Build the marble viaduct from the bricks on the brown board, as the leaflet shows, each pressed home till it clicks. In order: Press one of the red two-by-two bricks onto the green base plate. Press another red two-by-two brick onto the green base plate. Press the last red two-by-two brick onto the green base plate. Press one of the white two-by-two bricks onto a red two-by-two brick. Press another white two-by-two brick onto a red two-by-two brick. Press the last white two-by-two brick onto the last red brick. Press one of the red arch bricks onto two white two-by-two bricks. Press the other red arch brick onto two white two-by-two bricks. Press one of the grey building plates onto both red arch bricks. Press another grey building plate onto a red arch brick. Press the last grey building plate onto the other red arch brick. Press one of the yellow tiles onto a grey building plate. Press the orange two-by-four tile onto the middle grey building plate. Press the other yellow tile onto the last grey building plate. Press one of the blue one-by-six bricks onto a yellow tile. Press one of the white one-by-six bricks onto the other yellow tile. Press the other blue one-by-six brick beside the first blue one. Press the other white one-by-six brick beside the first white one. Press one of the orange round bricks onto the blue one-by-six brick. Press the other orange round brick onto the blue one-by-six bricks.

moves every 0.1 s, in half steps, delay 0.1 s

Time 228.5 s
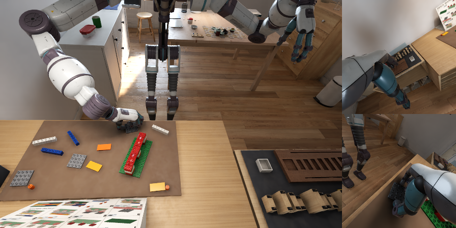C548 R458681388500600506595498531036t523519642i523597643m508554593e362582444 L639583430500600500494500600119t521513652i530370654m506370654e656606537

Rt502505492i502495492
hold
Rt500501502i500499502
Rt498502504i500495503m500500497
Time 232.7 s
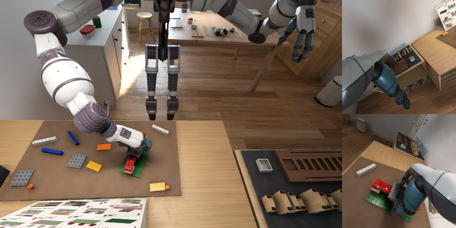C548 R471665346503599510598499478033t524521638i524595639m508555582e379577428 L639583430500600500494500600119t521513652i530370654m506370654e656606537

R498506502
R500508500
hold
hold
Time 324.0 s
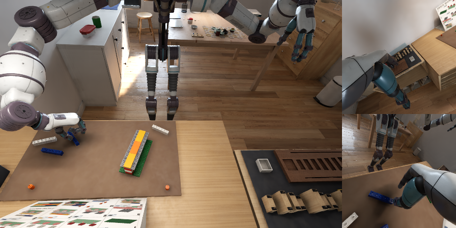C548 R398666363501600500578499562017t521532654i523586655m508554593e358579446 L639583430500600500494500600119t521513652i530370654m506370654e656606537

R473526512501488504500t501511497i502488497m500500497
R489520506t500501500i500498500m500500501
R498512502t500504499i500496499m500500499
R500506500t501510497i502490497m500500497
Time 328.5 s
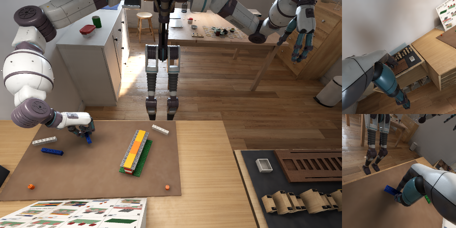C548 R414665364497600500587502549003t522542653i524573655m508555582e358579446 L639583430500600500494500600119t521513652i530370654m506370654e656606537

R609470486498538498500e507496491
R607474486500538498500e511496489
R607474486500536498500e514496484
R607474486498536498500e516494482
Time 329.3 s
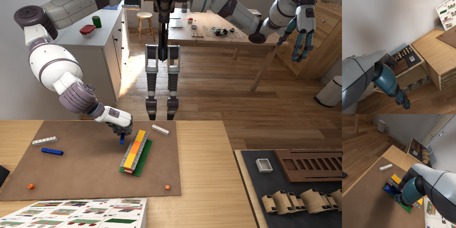C548 R456654359496600501600504501003t522542653i524573655m508555582e365576438 L639583430500600500494500600119t521513652i530370654m506370654e656606537

R583500489498528500500e533498472
R563506492498522500500e527500478
R542514495498514498500e520504485
R524518497500508498500
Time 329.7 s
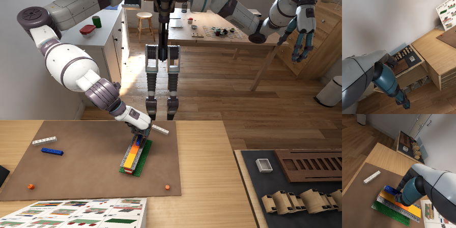C548 R477653356496600502597505477003t522542653i524573655m508555582e372575432 L639583430500600500494500600119t521513652i530370654m506370654e656606537

R508514499
R500508500
R498506500
hold
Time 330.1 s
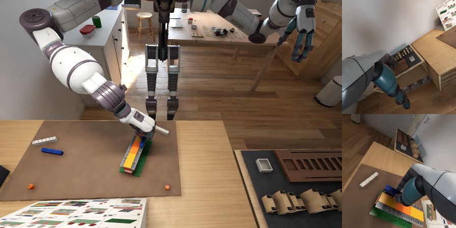C548 R480656356496600502596504473003t522542653i524573655m508555582e373576431 L639583430500600500494500600119t521513652i530370654m506370654e656606537

hold
R500502500
R500502500
hold
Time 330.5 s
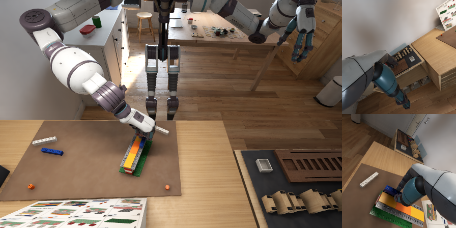C548 R480656356497600502596504473003t522542653i524573655m508555582e373577431 L639583430500600500494500600119t521513652i530370654m506370654e656606537

hold
R500504500498502496500
R498506500497502494500
R498508500
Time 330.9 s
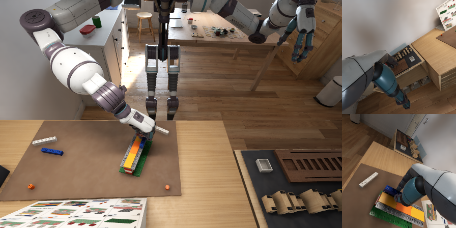C548 R480657356498600501596502473003t522542653i524573655m508555582e373577432 L639583430500600500494500600119t521513652i530370654m506370654e656606537

R500506500
R500506500
hold
R498502500
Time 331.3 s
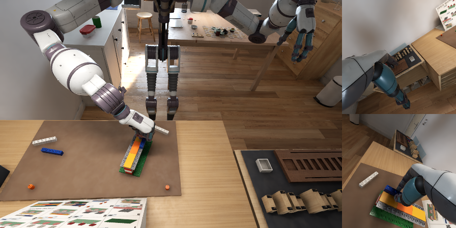C548 R480658356499600501596501473002t522542653i524573655m508555582e372578432 L639583430500600500494500600119t521513652i530370654m506370654e656606537

R496504501
R494504501
hold
R496504501
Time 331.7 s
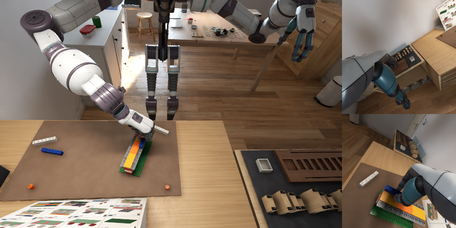C548 R480658356499600500596501473002t522542653i524574655m508555582e372578433 L639583430500600500494500600119t521513652i530370654m506370654e656606537

R498506500
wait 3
R500502500t501503499i500497499
R500498500t499500500i500499500
Rt500499500i500501500
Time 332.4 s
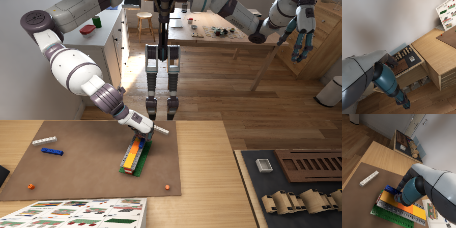C548 R479659356499600500596501472003t522542653i524574655m508555582e372579433 L639583430500600500494500600119t521513652i530370654m506370654e656606537

R500496500t500499500
R500486500t500499500i500501500
R500478500t500499500i500501500
R500474500t500498500i499503500
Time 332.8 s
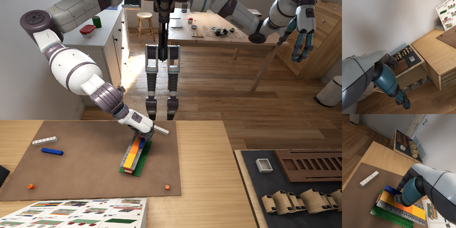C548 R479658356499600501596501473005t521540653i524575655m508555582e371578433 L639583430500600500494500600119t521513652i530370654m506370654e656606537

R500476500m500500503
R500484500
Rm500497506
Rm500498505
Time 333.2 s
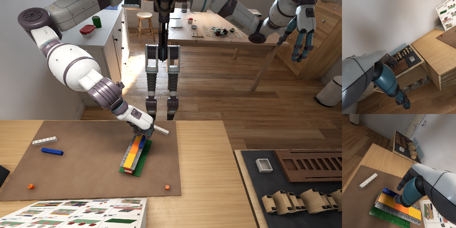C548 R479652356499600500596501473008t521538653i523578655m509555584e371576433 L639583430500600500494500600119t521513652i530370654m506370654e656606537

Rm500500506
R502500500t500502500i500496499m500501505
R509500495
R517502490500502498500t501507499i501492498m500500499
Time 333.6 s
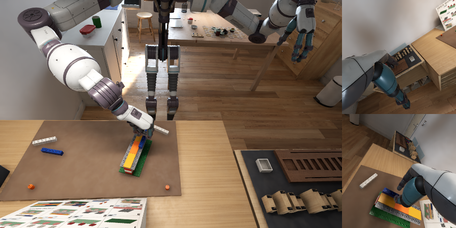C548 R479652356499600501596501473007t521538653i523578655m509554590e371576433 L639583430500600500494500600119t521513652i530370654m506370654e656606537

R521502487t500502500i500499500m500501500e515498488
R517502490t500504499i500497499
R511498493t500499501i500503501
R505500495i500502501m500500501
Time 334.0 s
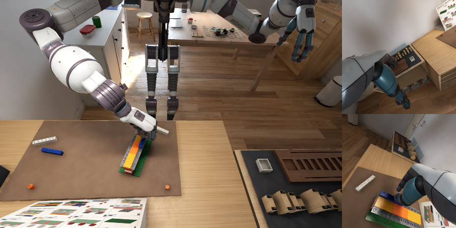C548 R483653354500600501596500472000t522543653i524573654m509555592e374576431 L639583430500600500494500600119t521513652i530370654m506370654e656606537

hold
Rt500499500
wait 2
R500502502
hold
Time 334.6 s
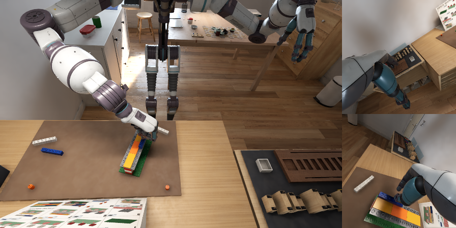C548 R484653353500600500596500472003t522542653i524575655m509555593e375576430 L639583430500600500494500600119t521513652i530370654m506370654e656606537

R500504500
R500506500
R500512502
R498516502
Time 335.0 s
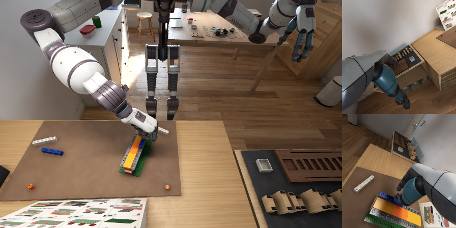C548 R484653353500600500596500472003t522542653i524575655m509555593e375577430 L639583430500600500494500600119t521513652i530370654m506370654e656606537

R496516501
R496520502
R498522502
hold
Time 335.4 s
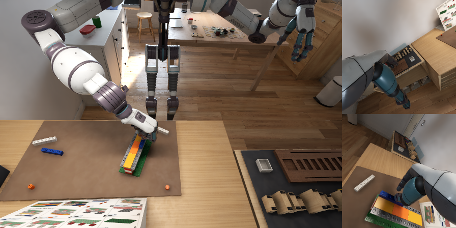C548 R483655354500600500596500472000t521545652i524575655m509555593e375577430 L639583431500600500494500600119t521513652i530370654m506370654e656606537

Rt500495502
R498516500500498498500
Rt500494502
Rt500493502
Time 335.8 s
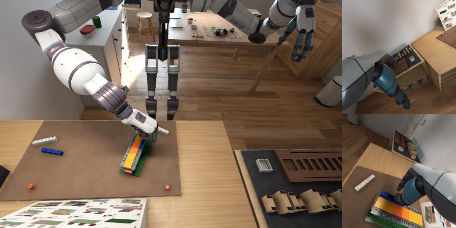C548 R484655354500600500596500472000t521545652i524575655m509555593e375578430 L639583430500600500494500600119t521513652i530370654m506370654e656606537

hold
R496516501t500492502
R494518501t500493501
R494520501
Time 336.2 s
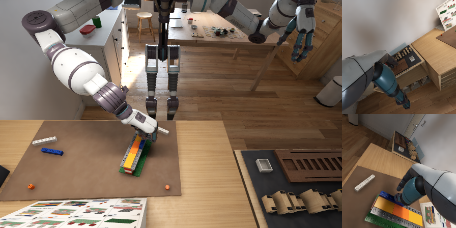C548 R484655354500600500596500472001t521543653i524575655m509555593e375578430 L639583430500600500494500600119t521513652i530370654m506370654e656606537

hold
R496520501t499492502
Rt499491502
R496520501500500500500
Rt499490502
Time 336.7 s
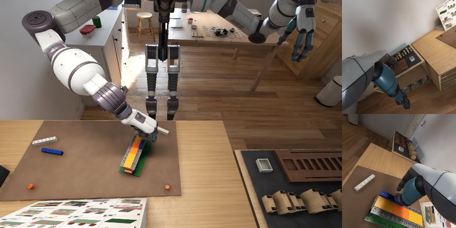C548 R483655354500600500596500472000t522544652i524575655m509555593e375578431 L639583431500600500494500600119t521513652i530370654m506370654e656606537

hold
hold
R494512501t499490503
R494504501t499489503
R496500501
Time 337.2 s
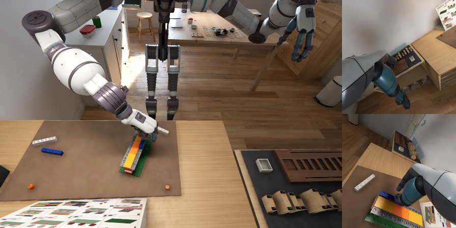C548 R483655354500600500596500472003t522541653i524575655m509555593e375578431 L639583430500600500494500600119t521513652i530370654m506370654e656606537

R498492500t500498500
R500484500t500503499
R500486502t501507499
R500492502t500506499
